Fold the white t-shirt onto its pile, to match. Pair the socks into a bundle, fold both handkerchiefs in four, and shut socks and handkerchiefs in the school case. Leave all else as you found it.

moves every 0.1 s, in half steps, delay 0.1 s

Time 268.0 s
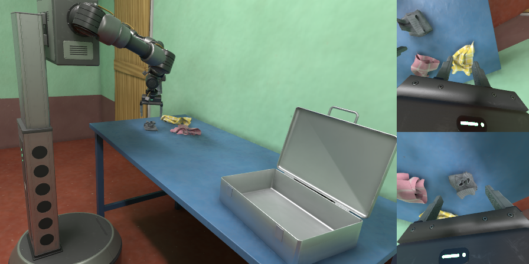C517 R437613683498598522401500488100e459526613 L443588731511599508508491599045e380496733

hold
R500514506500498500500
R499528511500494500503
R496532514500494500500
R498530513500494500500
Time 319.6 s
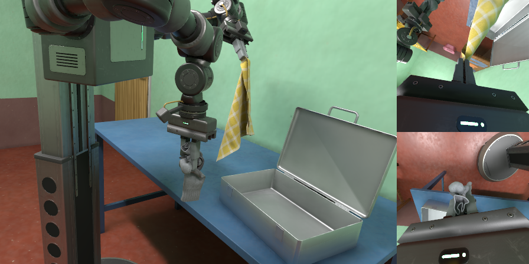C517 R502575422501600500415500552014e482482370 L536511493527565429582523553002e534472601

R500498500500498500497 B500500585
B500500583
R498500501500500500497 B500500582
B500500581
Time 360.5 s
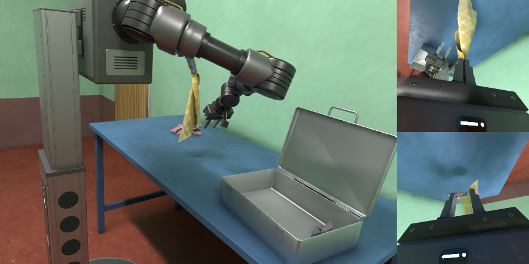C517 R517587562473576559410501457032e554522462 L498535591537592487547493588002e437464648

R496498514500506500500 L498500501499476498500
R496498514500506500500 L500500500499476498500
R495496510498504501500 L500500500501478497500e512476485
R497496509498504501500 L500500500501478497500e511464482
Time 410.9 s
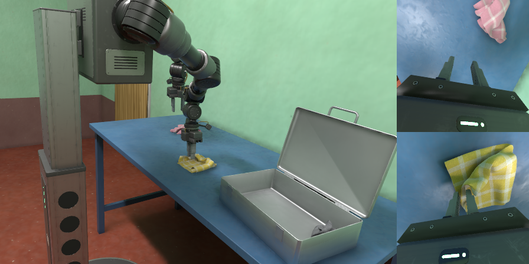C517 R501631575505600492557491418016e510528532 L478593645502599512590493542040e431488655

R490500514508500504500
R489500516508500506500
R487498519508500506500
R487498517506500504500
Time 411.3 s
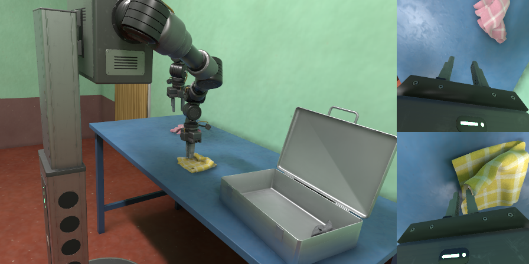C517 R499632578502600498557497418016e512528531 L478593645502599512590493542040e431488655

R489500516506500504500
R491500511
R496498508503500503500
R497492503503500501500
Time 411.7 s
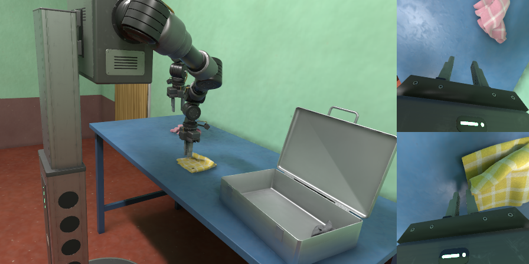C517 R496631581499600502557502418016e511528531 L478593645502599512590493542040e431488655

R500486500502500499505
R502476499
R501468497
R501462496
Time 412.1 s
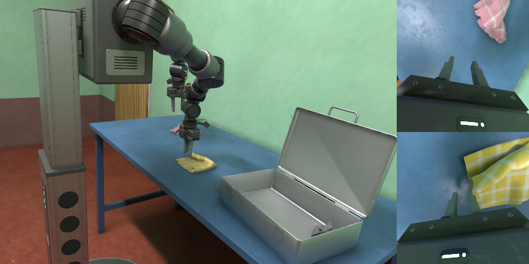C517 R496628582498600503557504418021e513527531 L478593645502599512590493542040e431488655

R503460497
R503458495
R504460494498500501504
R504464494
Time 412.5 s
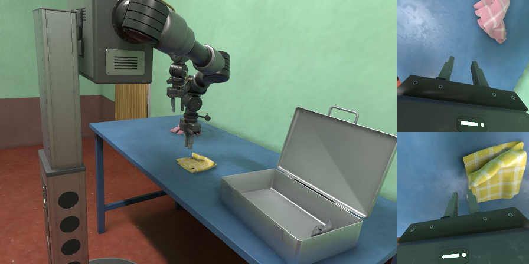C517 R496620581498600503557504418021e518521530 L478593645502599512590493542040e431488655

R504470494500500500506
R506478487
R513482481
R520486472497500499500
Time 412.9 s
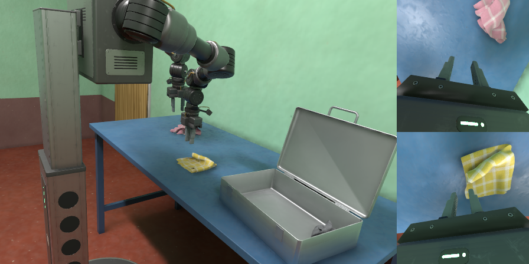C517 R498613579498600503557503418027e522517528 L478593645502599512590493542040e431488655

R526488464496500499503
R528490457496500499500
R530492456497500497500
R518496473
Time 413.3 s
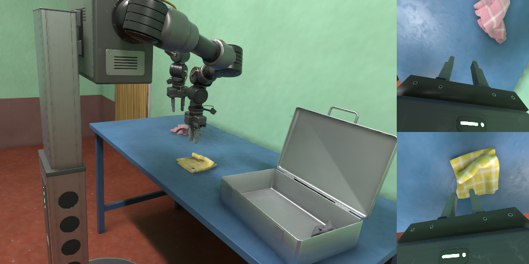C517 R503611572499600501557501418030e529515523 L478593645502599512590493542040e431488655

hold
hold
R498500501
R497504499
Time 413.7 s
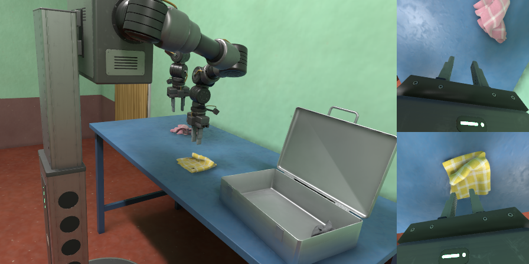C517 R505610569500600500557500418030e531515521 L478593645502599512590493542040e431488655

R485518494
R472534490
R467540490498500501500
R470540493
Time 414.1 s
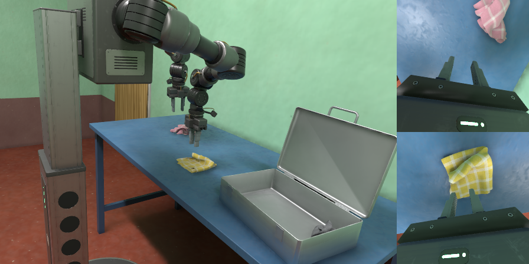C517 R502614568500600500557500418030e530518521 L478593645502599512590493542040e431488655

R478534497
R482532497
R489530497
R492528501
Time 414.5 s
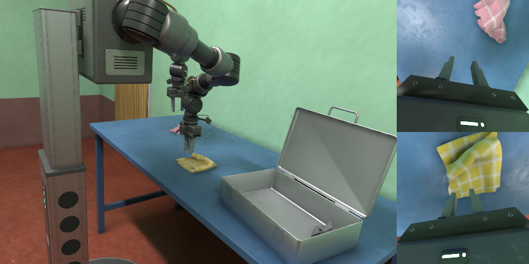C517 R496623567500600499557499418030e525525522 L478593645502599512590493542040e431488655

R499526504
R504526507
R509520510
R512514511
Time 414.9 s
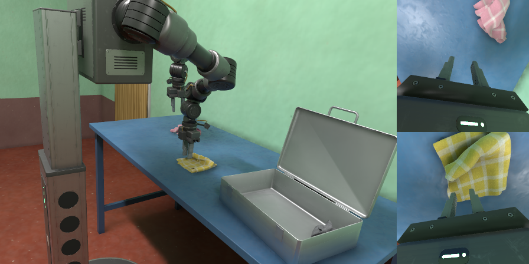C517 R496628568500600499557499418030e523527523 L478593645502599512590493542040e431488655

R516508510
R516502511
R519498513
R521498514
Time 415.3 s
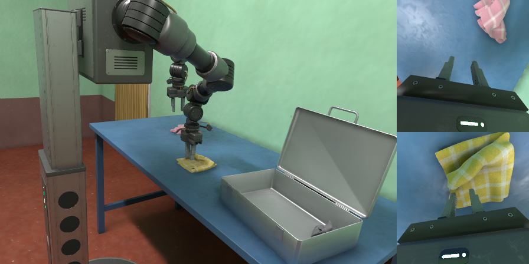C517 R499630570500600499557499418030e521528524 L478593645502599512590493542040e431488655

R524500515
R524500515
R526500515
R525498513
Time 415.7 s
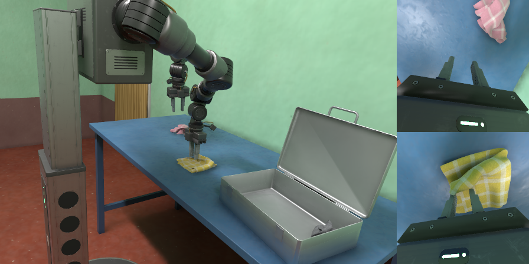C517 R504630573500600499557499418030e520527525 L478593645502599512590493542040e431488655

R523498513
R523500513
R523500513
R523498513
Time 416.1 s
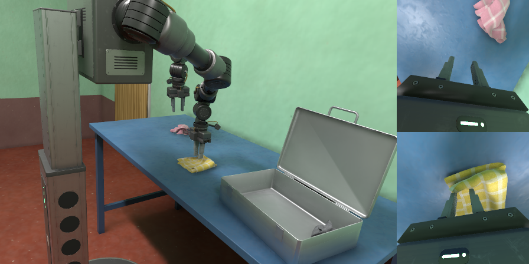C517 R510630576500600499557499418030e519527527 L478593645502599512590493542040e431488655

R523496513
R523498511
R521498512
R521498512
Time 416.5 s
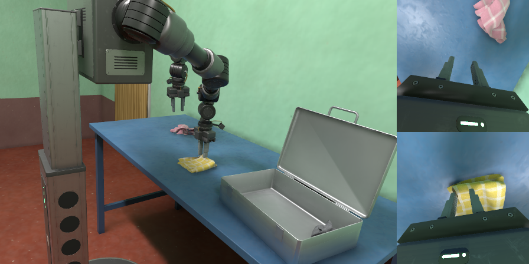C517 R515629579500600499557499418030e517526529 L478593645502599512590493542040e431488655

R525494513
R525490513
R522486510
R520482502
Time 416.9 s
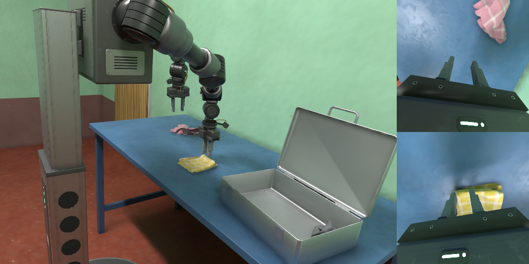C517 R520628582500600499557499418030e513525531 L478593645502599512590493542040e431488655

R515474493
R507468483500500500505
R504460473
R504456467500500500504
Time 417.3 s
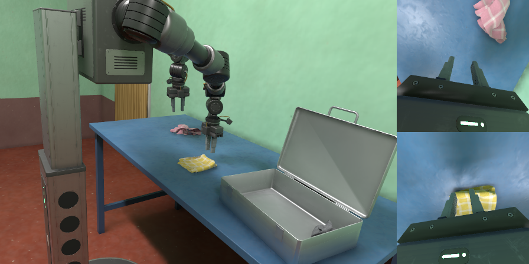C517 R522622580500600499557499418034e522520527 L478593645502599512590493542040e431488655

R503460463
R502470461
R498482461
R496492461499500503503
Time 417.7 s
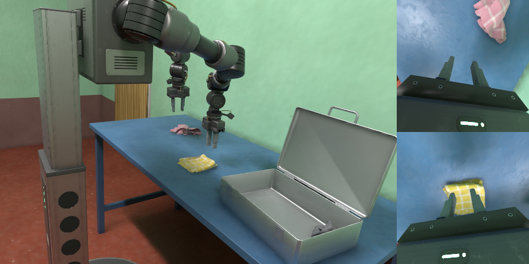C517 R523615573500600500557499418034e531516521 L478593645502599512590493542040e431488655

R491496459
R488496458
R485496454500500500500
R484498451500500500503
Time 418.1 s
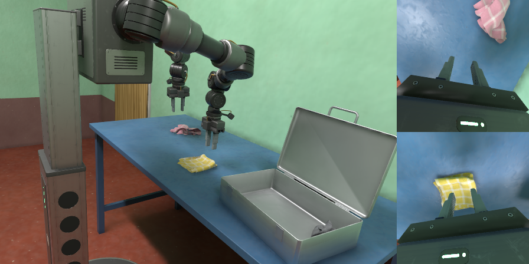C517 R521613565499600499557500418037e537515514 L478593645502599512590493542040e431488655

R481500447
R480500452
R486500471
hold
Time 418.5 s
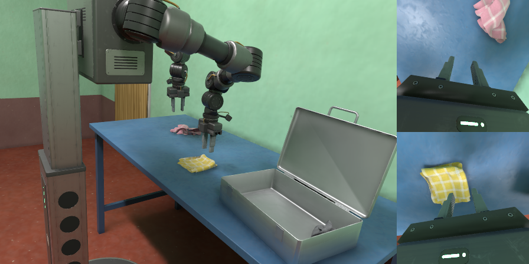C517 R518613554500600500557500418040e542516506 L478593645502599512590493542040e431488655

hold
hold
R500508500
R500518500500500500503
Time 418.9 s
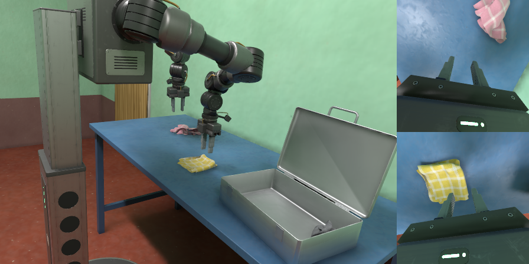C517 R517613553499600499557500418040e542517505 L478593645502599512590493542040e431488655

R500524500
R500524500
R500524500502500499495
R501524502
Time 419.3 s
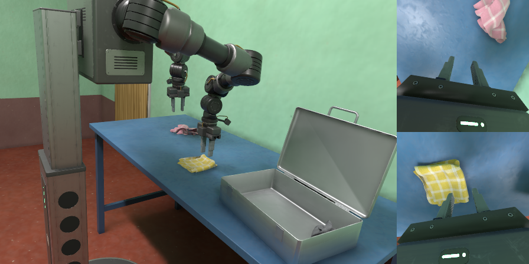C517 R517617553499600499557500418043e541519506 L478593645502599512590493542040e431488655

R500524500
R500522500500500500496
R498522501
R499522503
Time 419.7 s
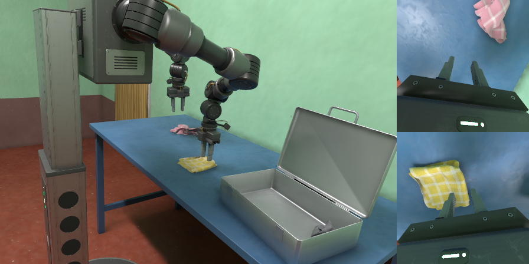C517 R517623553500600500557500418037e540523505 L478593645502599512590493542040e431488655

R500524500
R500524500503500501500
R500522500
R502522499502500499503
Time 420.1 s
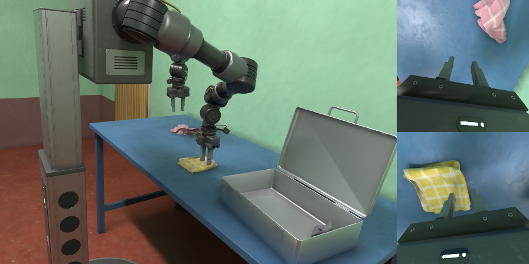C517 R517628553499600500557501418037e538526506 L478593645502599512590493542040e431488655

R500524500
R499522503
R501512502
R500504500500500500495
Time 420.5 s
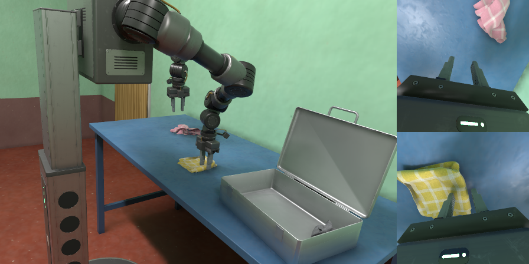C517 R517633554499600501557501418040e537529506 L478593645502599512590493542040e431488655

hold
hold
R500500500500500500505
hold
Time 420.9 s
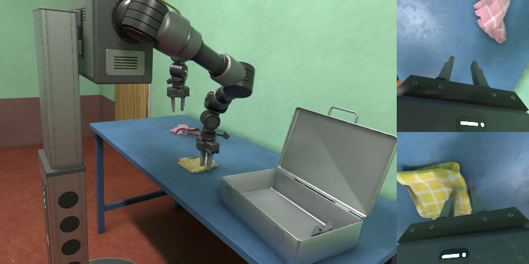C517 R517633554499600501557501418035e536530506 L478593645502599512590493542040e431488655

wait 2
R497500499
R497502499
R500504500
R500504500500500500496
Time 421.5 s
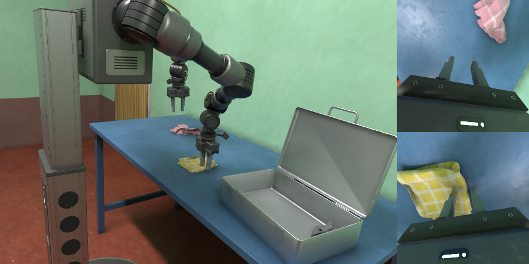C517 R517633553499600501557501418035e536530506 L478593645502599512590493542040e431488655

hold
R499502503500500500492
hold
R497502503500500500496
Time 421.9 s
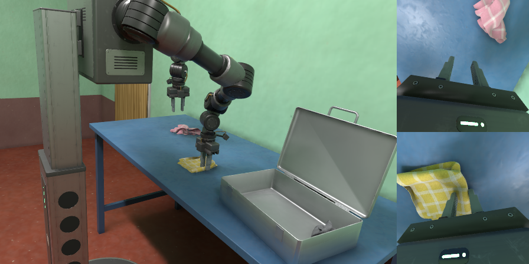C517 R517634554499600501557501418027e536530506 L478593645502599512590493542040e431488655

R497502503
R499502503500500500496
R499502503
R499504503500500500496
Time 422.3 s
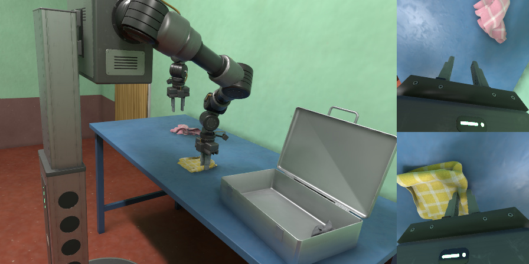C517 R516635554499600501557501418019e535531507 L478593645502599512590493542040e431488655

R499504503
R499504503500500500496
hold
R497504503500500500497
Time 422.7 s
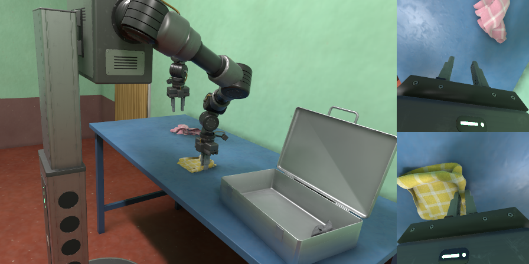C517 R516635555499600501557501418012e534531507 L478593645502599512590493542040e431488655

R497502503
R497502503500500500495
R497502503
R497504503
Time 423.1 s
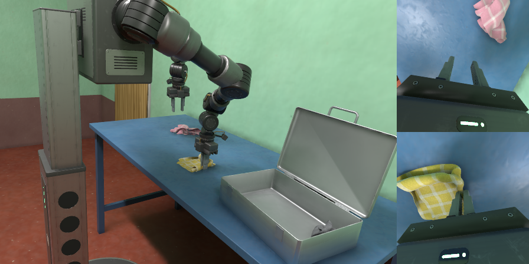C517 R516635555499600501557501418003e534531508 L478593645502599512590493542040e431488655

R497504503
R497502503
hold
hold
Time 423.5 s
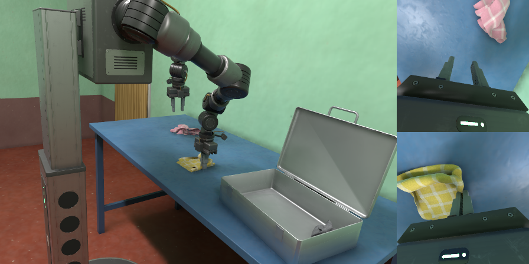C517 R515635556499600501557501418003e534531508 L478593645502599512590493542040e431488655

hold
R498494501503498501500
R499486503
R499480503503500501500
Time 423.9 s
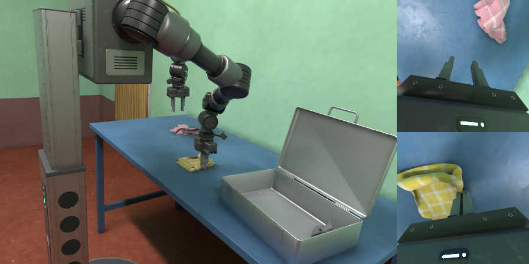C517 R515634556499600502558502418003e534531508 L478593645502599512590493542040e431488655

R498476501
R498474501503500501500
R500472500
R500472500501500502500
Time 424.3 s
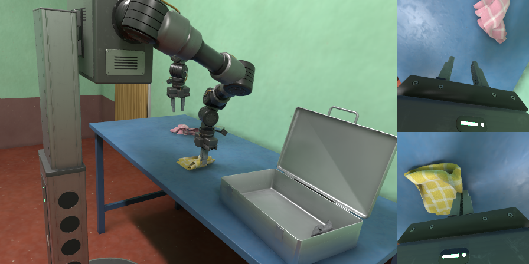C517 R515629557498600503558504418003e536528507 L478593645502599512590493542040e431488655

R498470501501500504500
R500468500
R502466499503500501500
R499464498
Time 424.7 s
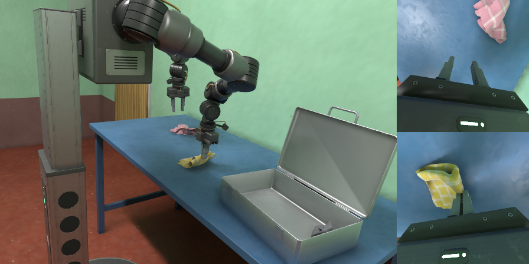C517 R515622557497600504558505418003e539524505 L478593645502599512590493542040e431488655

R499460498503500501500
R501454497503500501500
R503452495503500501500
R504450492503500503500
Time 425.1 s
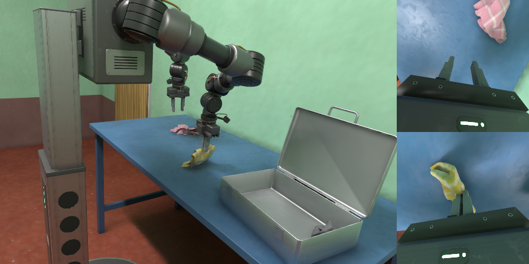C517 R515613556496600506557508419003e543519503 L478593645502599512590493542040e431488655

R506450492
R506450492501502502500
R505450490501502502500
R507454489
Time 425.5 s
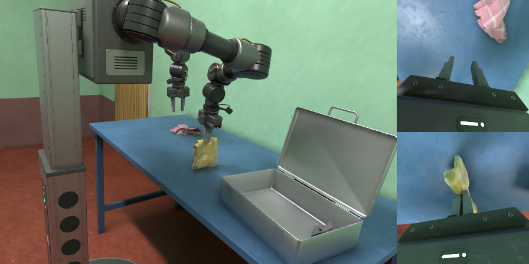C517 R516602555495600508557510418003e546513500 L478593645502599512590493542040e431488655

R507458489503502501500
R510462484503502503500
R512466479e517468475
R517468473501500502500e518470471
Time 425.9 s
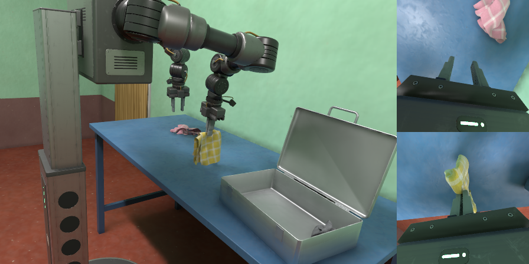C517 R518594552493599510556512418003e550507495 L478593645502599512590493542040e431488655

R521468468501502502500
R527470460
R532470456501502502500
R532474451501502502500e521472436
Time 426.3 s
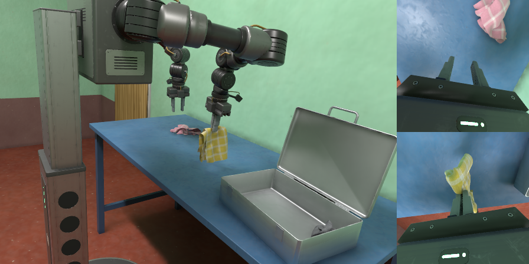C517 R523587544493599511555513417003e554502487 L478593645502599512590493542040e431488655

R535474446503502501500e518460439
R538476443e516462434
R535480446501502502500e512474435
R522488465
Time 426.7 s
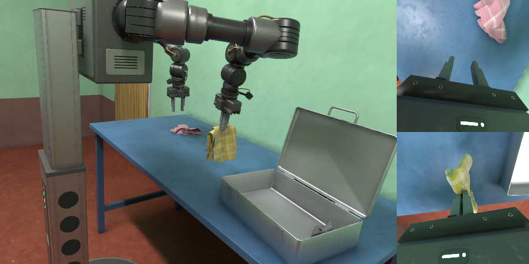C517 R530582533492599512553514417003e558495474 L478593645502599512590493542040e431488655

hold
hold
hold
hold
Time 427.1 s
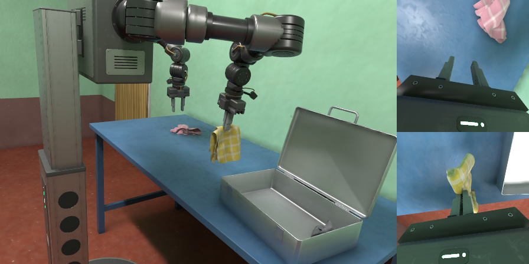C517 R532581530491599512553515416003e559493468 L478593645502599512590493542040e431488655

hold
hold
hold
hold
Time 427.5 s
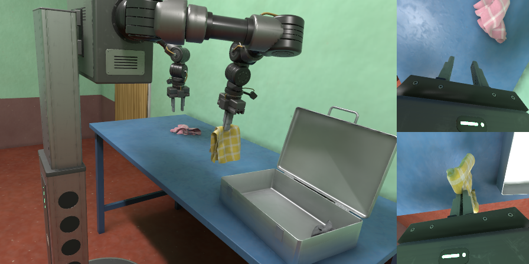C517 R532581530491599512553515416003e559493468 L478593645502599512590493542040e431488655

hold
hold
hold
hold
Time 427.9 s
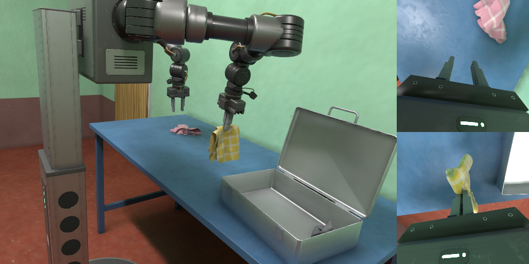C517 R532581530491599512553515416003e559493468 L478593645502599512590493542040e431488655

hold
hold
hold
hold
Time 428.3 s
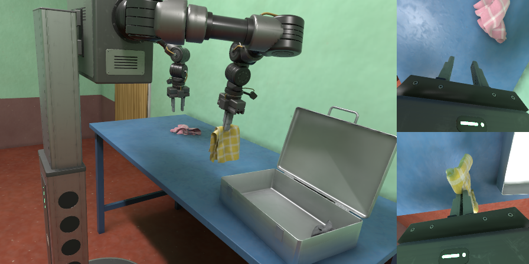C517 R532581530491599512553515416003e559493468 L478593645502599512590493542040e431488655

hold
hold
hold
hold
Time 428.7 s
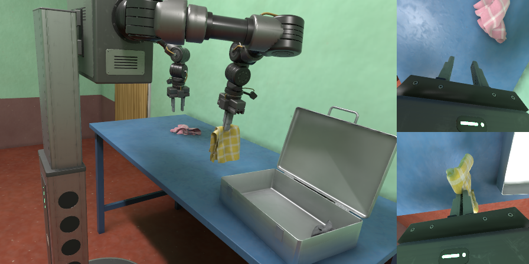C517 R532581530491599512553515416003e559493468 L478593645502599512590493542040e431488655

hold
hold
hold
R511490484500502500500
R522482465
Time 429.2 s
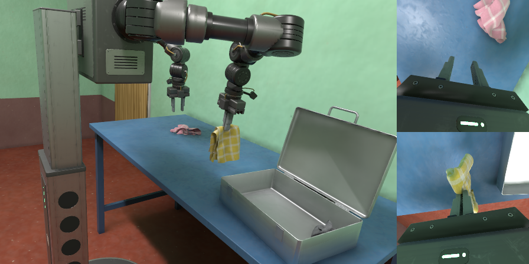C517 R532581530491599512553515416003e559493468 L478593645502599512590493542040e431488655

R529480455498504501500
R531482452
R532486451500504500500
R534492449500504500500
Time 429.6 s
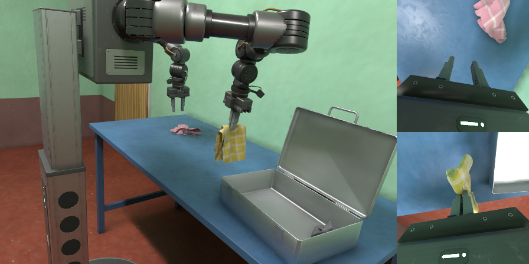C517 R538577522491599511551514415003e560490458 L478593645502599512590493542040e431488655

R536496442
R539500434498504501500
R543502427e490492425
R546504424500504500500e485494423
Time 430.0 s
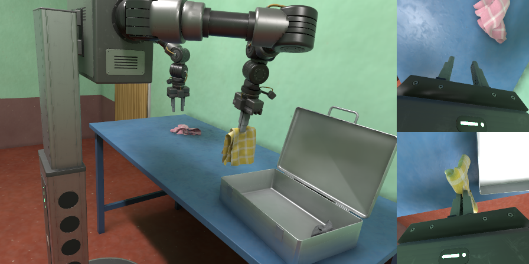C517 R547576507491599511548514413003e558489440 L478593645502599512590493542040e431488655

R545504424e483498423
R541504426498502501500e481500435
R536506436497502499500e484502446
R530508450499502498500e484502459
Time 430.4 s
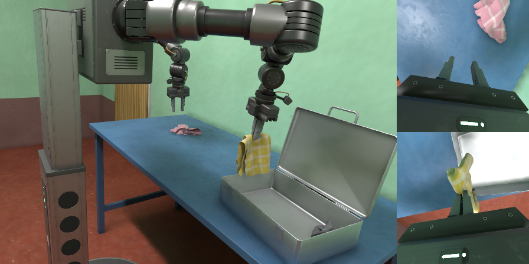C517 R555577493491599511547514413003e555489428 L478593645502599512590493542040e431488655

R520516466
R513524477
R509536482
R508544485
